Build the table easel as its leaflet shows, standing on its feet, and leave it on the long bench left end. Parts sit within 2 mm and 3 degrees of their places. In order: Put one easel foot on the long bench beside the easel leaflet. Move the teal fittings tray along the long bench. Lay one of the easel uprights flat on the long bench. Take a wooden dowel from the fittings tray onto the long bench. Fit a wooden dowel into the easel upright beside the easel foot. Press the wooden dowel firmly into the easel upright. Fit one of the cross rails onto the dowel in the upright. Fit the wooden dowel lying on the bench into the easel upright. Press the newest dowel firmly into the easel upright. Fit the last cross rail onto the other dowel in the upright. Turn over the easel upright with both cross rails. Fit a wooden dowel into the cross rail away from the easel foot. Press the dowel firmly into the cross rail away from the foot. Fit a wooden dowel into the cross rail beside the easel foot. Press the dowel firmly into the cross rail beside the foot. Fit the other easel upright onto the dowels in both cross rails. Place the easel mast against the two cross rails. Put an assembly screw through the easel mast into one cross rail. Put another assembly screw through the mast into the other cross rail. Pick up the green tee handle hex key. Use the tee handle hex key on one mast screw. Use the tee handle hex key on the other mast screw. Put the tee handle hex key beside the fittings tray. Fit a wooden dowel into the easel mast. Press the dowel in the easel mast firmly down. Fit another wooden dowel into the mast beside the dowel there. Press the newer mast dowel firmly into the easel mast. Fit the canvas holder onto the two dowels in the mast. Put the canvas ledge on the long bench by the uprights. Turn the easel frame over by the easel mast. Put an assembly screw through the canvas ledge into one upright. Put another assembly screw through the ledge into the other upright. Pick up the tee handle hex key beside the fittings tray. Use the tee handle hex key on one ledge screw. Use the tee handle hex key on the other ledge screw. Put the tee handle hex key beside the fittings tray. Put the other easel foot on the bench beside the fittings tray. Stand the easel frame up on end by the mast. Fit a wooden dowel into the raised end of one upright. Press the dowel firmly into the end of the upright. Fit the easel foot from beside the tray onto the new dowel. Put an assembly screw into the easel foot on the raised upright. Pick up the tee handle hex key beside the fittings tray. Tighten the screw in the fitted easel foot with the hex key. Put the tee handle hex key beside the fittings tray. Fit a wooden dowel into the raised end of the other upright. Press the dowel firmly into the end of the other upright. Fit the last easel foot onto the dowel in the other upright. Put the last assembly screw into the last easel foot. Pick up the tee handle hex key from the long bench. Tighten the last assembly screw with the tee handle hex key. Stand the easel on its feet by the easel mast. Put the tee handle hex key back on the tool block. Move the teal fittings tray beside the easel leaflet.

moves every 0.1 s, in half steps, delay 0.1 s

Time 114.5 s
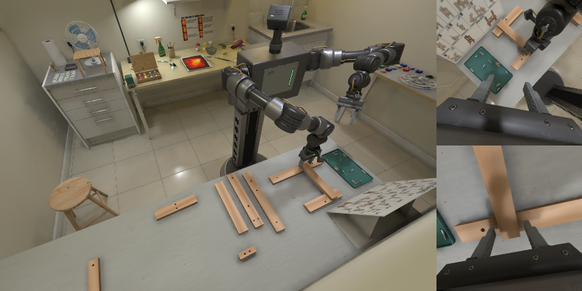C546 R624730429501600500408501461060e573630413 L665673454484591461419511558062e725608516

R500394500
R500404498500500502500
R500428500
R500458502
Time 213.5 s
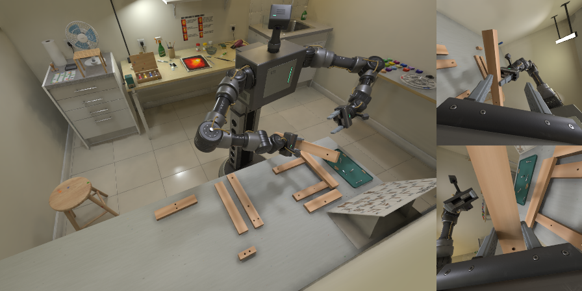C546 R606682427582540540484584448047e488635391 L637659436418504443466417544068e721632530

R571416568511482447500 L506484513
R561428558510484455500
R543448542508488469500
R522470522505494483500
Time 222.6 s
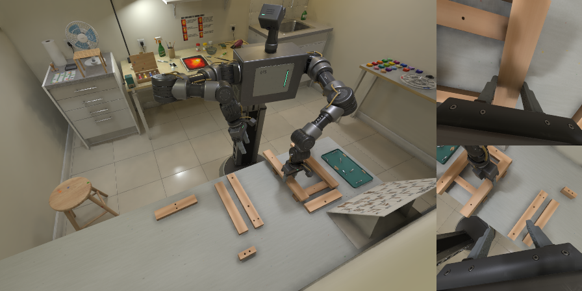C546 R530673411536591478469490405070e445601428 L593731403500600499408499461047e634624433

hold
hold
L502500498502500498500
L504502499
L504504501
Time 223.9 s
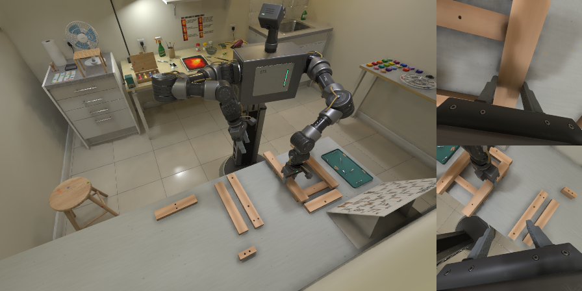C546 R530673412536591478469489406070e445601428 L594734403500600500408500461047e634630433

L502542500
L502544500
L502544500
hold
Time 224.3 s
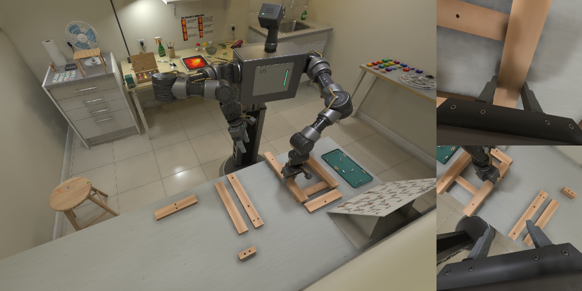C546 R530673412536590478469489406070e445601428 L594736403500600499408500461047e633631433

L502536502
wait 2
L502532502
L502526500
L502518502
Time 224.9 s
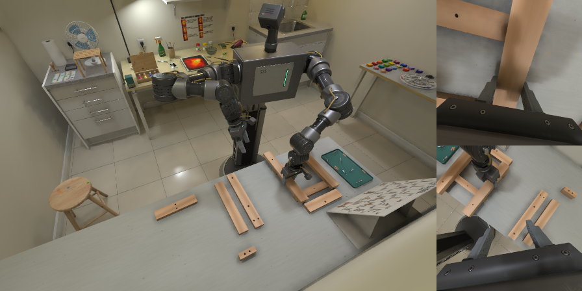C546 R530673412536591478469489406070e445601428 L594736403501600499408500461047e633631433

L502508502
L502504502
L502500502
L502498502
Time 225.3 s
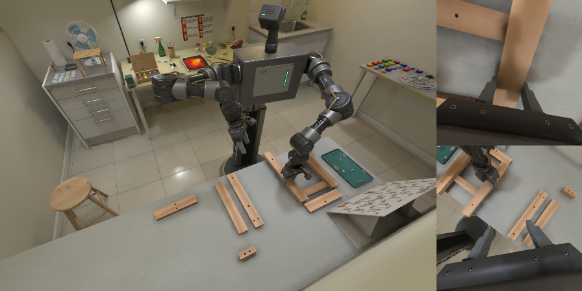C546 R530673411536591478469490405070e445601428 L594736403501600499408500461047e634631433

hold
hold
L502498502502500500521
hold
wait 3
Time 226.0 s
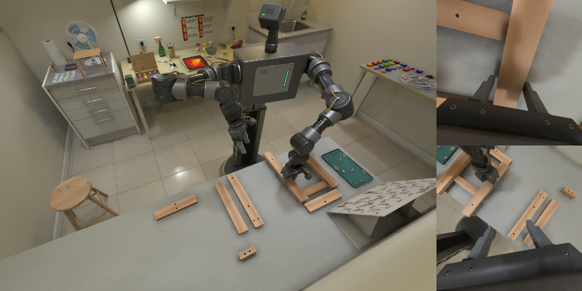C546 R530673411536591478469490405070e445601428 L594736404500600500408500461068e634630433

hold
R498508498500504500500 L500494500
R497520491500510500500 L502484500
R498544479500520498500 L502468498
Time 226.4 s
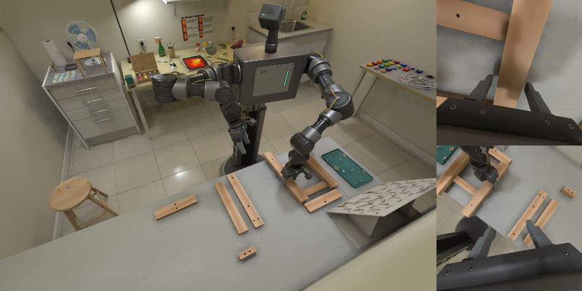C546 R530674410536591477466490406070e445601428 L594734403500600500408500461068e634629433

R496572465503534496500 L500456498
R494594454505544495500 L500460498
R493604450503550494500e526560470 L498478500
R491610450503554494500
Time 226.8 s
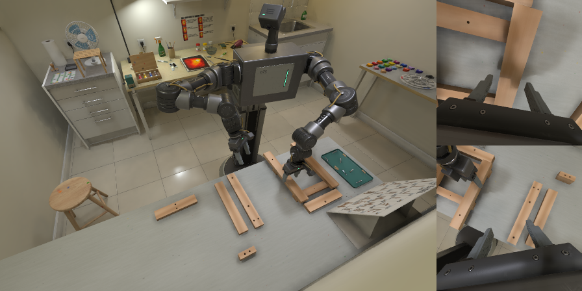C546 R529688403532590472446493416070e447609424 L594728403500600500408500461068e636625433

R491610448503554494500
R491608448503554494500
R491604450503552494500
R492600454503546496500e534562480
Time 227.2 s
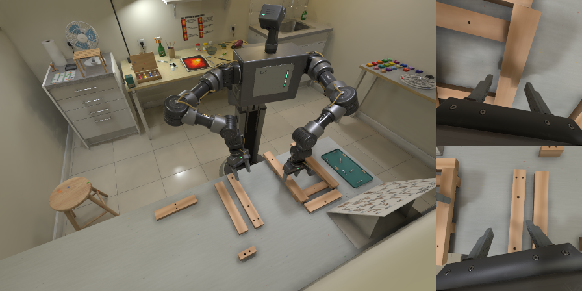C546 R528710393523590464419497441070e453622419 L594727403500600500408500461068e636624433

R498594457503536496500e533556484
R504580464500524498500e529550487
R507560475e519540493 L502498500
R507540485498506498500e515526497
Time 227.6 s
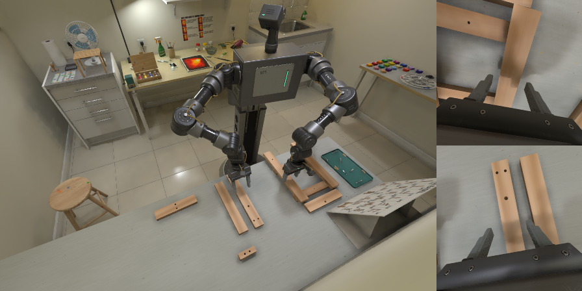C546 R527729385516591461408499461070e461636415 L594727403500600500408500461068e636624433

Re504514501
hold
hold
R500500500
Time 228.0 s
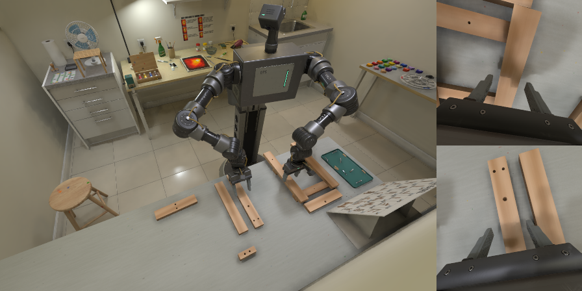C546 R528731384516590461408500462070e461637415 L594727403500600500408500461068e636624433

hold
hold
L500502500
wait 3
R501512496
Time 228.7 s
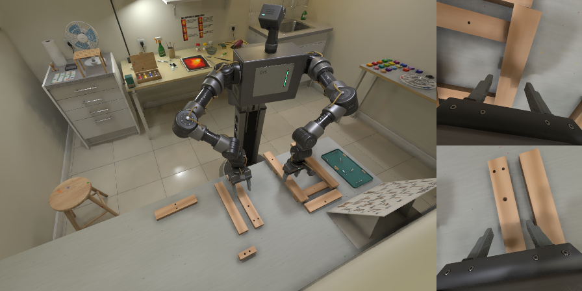C546 R528731384517590461408500462070e461637415 L594727403500600500408500461068e636624433

R502524490
R504532487502498500500
R505534485
R504528489
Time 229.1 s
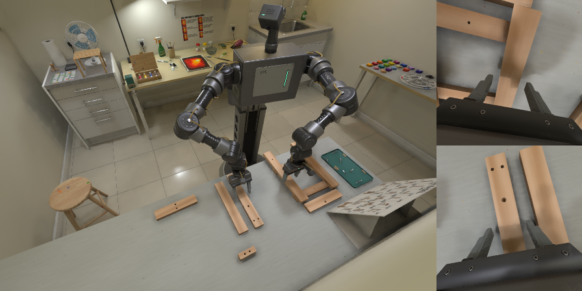C546 R528737381517591461408500461070e463641415 L594727403500600500408500461068e636624433

R503520494 L500500502
R502508498
R502504500
L500500500
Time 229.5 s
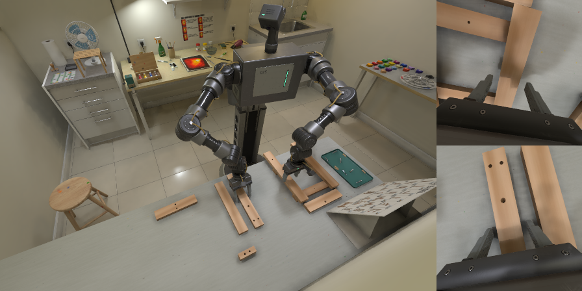C546 R529739381517591461408500461070e463643415 L594727403500600500408500461068e636624433

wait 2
R500500500500500500460
R500498500500500500460
R500498500500500502460
R500500500500500500460
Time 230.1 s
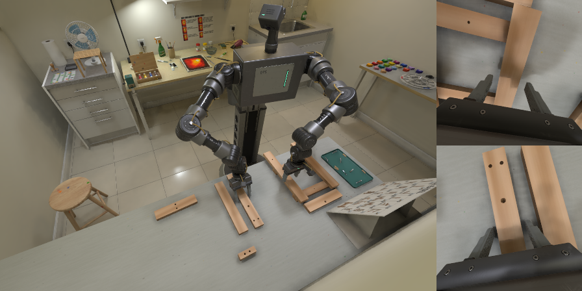C546 R529739381517591461408500461059e464643415 L594728403500600500408500461068e636625433

R500500500500500500460
R500500500500500500490
R500494500500500500490 L506494503500504500500
R500480500500500500490 L514484511498510500500
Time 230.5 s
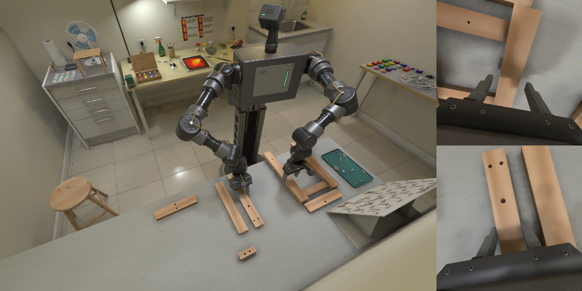C546 R529739381516591461408500461048e464642415 L594727403500600500407500462068e636624433

R502452500 L535466522492520501500
R504422503 L556444536486534500500
R511402504e501434492 L573428548484544501500e593414523
R521400508 L578420551482548501500e598412532
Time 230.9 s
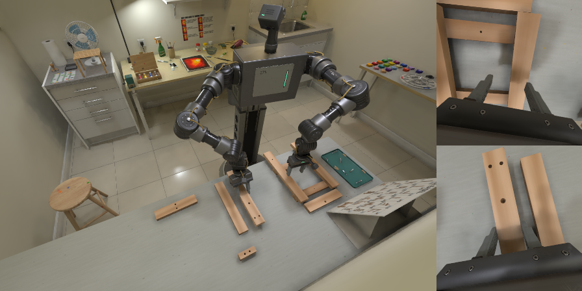C546 R529729380517591461408500461048e463638414 L602720408500600493402499478068e645617434

R543420512 L580420553482550499500
R576452520 L580418551482552499500
R605478525 L582420551482552499500
R623490528 L585418550482550499500
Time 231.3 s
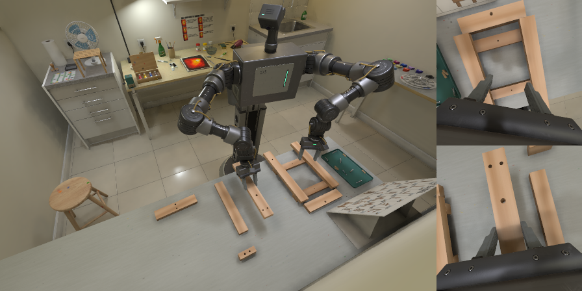C546 R542716384517591462408500461048e475627408 L619701420495598479402499517068e671597445

R629494531e638496468 L584418552482550499500
R628496535e640498476 L580418555482552499500
R624496536e638498488 L577420556482550499500
R624498536 L578420554482550501500
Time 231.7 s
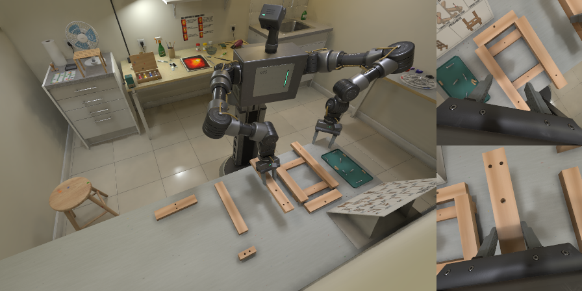C546 R565715390516591462408500461048e495627404 L634687429488595471412503546068e689589460

R624500534 L570426549484546501500
R624502534 L556444540486536500500e576502621
R624500532 L536462527492524499500
R620500532 L516480511496512499500
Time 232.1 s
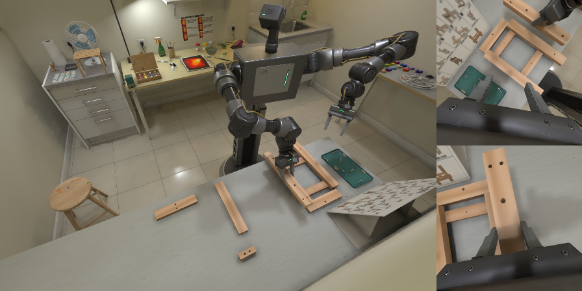C546 R592715397516591461408500461048e528629406 L647673439478591464429510570068e712588491

R617500529
R613500528
R599516526 L500500500
R576544520
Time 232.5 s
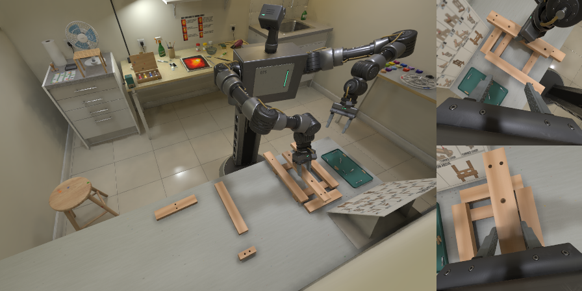C546 R612716402516591462408500461048e545630412 L648672439478591465430511571068e713588493

R548566515
R521570506
R506558501
R500540500
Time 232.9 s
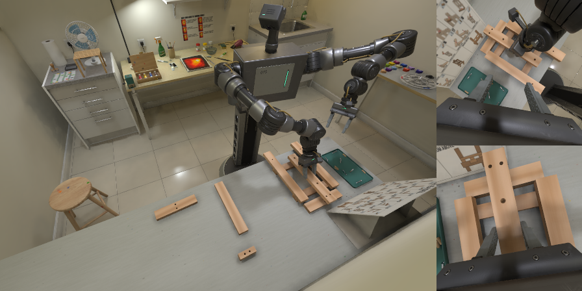C546 R622730405516591462408500461048e556641420 L648672439478591465430511571068e713588493

R498522500
hold
hold
hold
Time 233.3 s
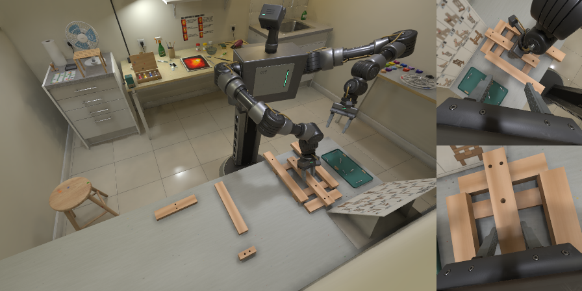C546 R622733405516591461408500461048e556643420 L648672439478591465430511571068e713588493

hold
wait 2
R498498502
hold
hold
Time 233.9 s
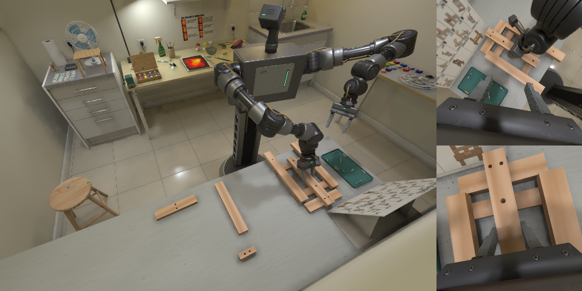C546 R621733405516591461408500461048e556643420 L648672439478591465430511571068e713588493

hold
R500502498
R500504498
R500506498
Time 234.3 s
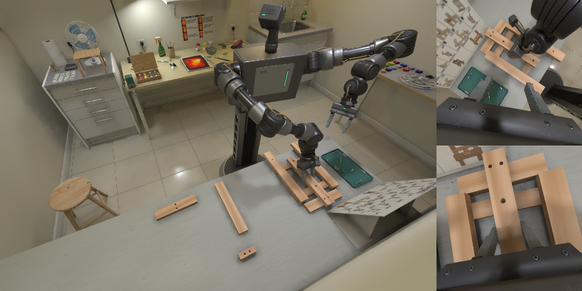C546 R621733405516591462408500461048e556643420 L648672439478591465430511571068e713588493

R500508498498500500500
R500506500
hold
R500502500
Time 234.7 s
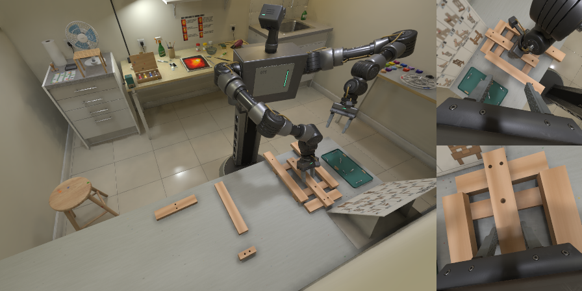C546 R621734404516591461408500461048e556644420 L648672439478591465430511571068e713588493

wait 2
R500502500500500500521 L500500500500500500460
L500500500500500500460
L500500500500500500460
L500500500500500500460
L500500500500500500464
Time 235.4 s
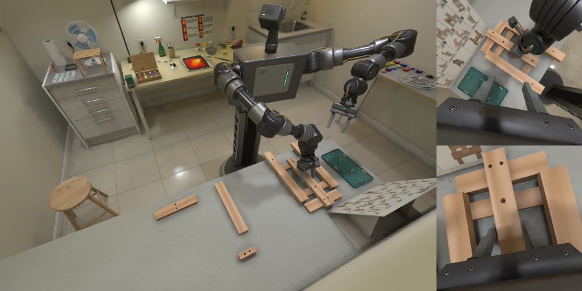C546 R621735404516591461408500461066e556644421 L648672439478591465430511571051e713588493

hold
hold
hold
R500494502 L504508499503500496500
